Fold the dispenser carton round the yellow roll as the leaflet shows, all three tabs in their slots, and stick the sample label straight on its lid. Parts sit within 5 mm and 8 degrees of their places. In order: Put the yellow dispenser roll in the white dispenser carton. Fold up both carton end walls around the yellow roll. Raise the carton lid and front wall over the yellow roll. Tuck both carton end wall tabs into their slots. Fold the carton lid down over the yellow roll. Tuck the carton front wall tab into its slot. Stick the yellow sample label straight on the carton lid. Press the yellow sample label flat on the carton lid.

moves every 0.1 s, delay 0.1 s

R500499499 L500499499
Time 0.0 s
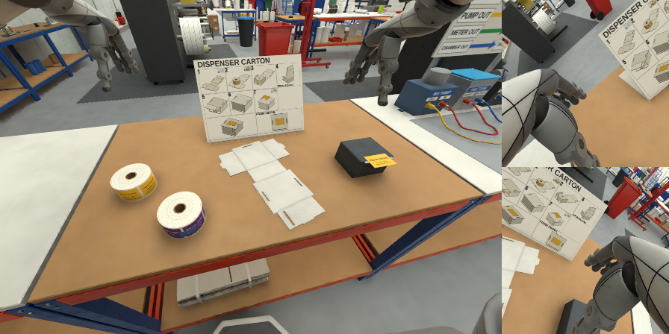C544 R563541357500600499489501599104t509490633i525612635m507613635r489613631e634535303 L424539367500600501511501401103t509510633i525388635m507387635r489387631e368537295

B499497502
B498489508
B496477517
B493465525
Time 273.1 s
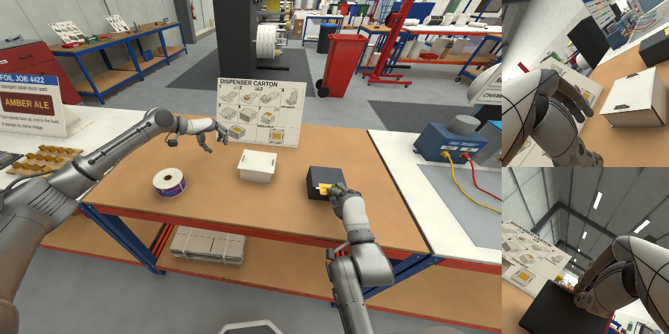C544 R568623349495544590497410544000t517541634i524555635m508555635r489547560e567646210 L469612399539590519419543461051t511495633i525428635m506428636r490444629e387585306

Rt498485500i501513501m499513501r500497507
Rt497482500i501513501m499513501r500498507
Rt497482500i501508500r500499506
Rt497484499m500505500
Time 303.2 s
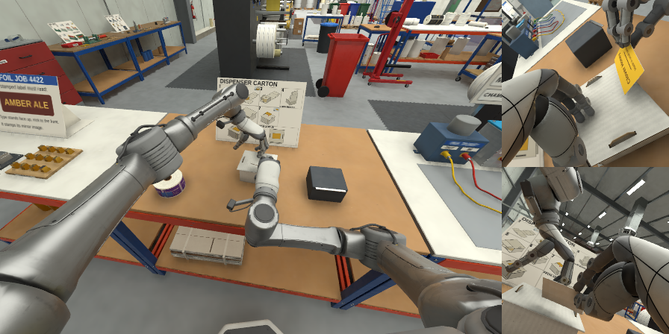C544 R511613368505560579521422558000t517540633i525556635m507553634r489545565e587625303 L503624401502600499402502519086t506531623i527428635m506428635r490444629e445568329

R501499506501493501500t500506499i500497499m500497499r500501498 L499495497i497498501
R501500508502492501500t500505499r500501498 L499494498i497500500
R502501509502491502500t500506499m499496499 L500494497i499502500m500501500
R503501509502491502500t500507498i499497499m499496498r500501498e522487501 L500494497e504493501
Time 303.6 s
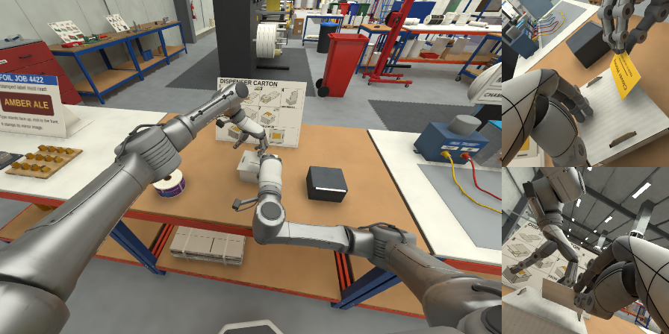C544 R512613371497559581517421559000t517540634i526555635m507553635r489546563e593623302 L503623401501600499402501519088t506531623i524426636m506427636r490444629e445567329

R503501510502491502500t500508497m499495497 L499494497i501502500
R503501511502491502500t500508497i499496498 L498494498
R502501511502491502500t501508497i499495498 L499494498500501500500
R502501511501492502500t501509497m500495498 L499494498
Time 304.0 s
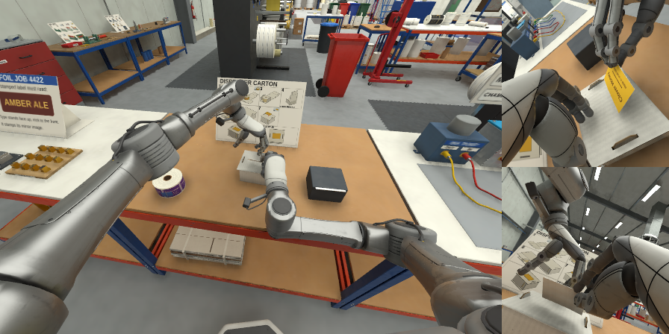C544 R512614376485557581512420558000t517541634i525555635m506552635r489547561e602618302 L503621400501600499402501519086t506531623i525428636m506428636r490444629e444565329

R502501513t501509497i499496499 L500494498500502501500
R502501514499499501500t501509498e503492506 L500495499
R501502513498500501500t501509498 L501495500500502500500
R501503512498500500500 L500495500
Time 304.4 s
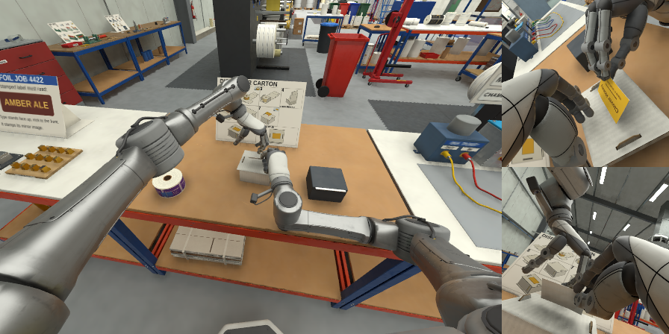C544 R513615382478556580509420559000t517541634i526554635m507552635r489547561e606614303 L503619401501600499402501521086t506531623i525428636m506428636r490444629e448563329

R501502510 L501496498
R501501507499500500500 L500496496501501501500
hold
L498498496500500500500
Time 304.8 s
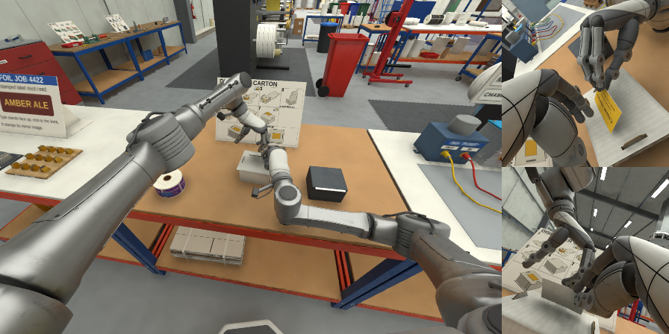C544 R514617386478558579509421561000t517541634i526555635m507552635r489547561e605613304 L504618402500600499403501523086t506531623i525428636m506428636r490444629e454560329

L498499496
R499499499
hold
R499501499
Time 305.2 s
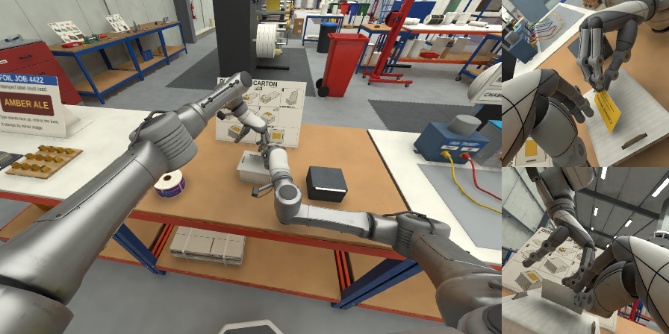C544 R514617387478558578510421561000t517541634i526555635m507552635r489547561e605613304 L504618402500600499403501523086t506531623i525428636m506428636r490444629e456559329

R499503498
R499504496
R499503495
R499503495
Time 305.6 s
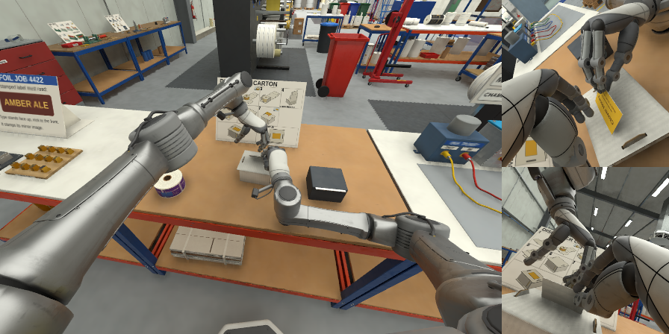C544 R514618386478558578509421561000t517541634i526555635m507552635r489547561e605614304 L504618402500600499403501523086t506531623i525428636m506428636r490444629e456559329

R498504496
R498504496
R498503496
R499502497
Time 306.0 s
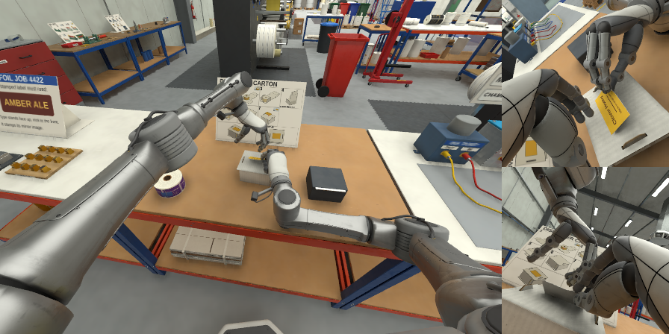C544 R513620385478558578509421561000t517541634i526555635m507552635r489547561e605615303 L504618402500600499403501523086t506531623i525428636m506428636r490444629e456559329

R499501498
hold
hold
L499499495501500500500e494496501
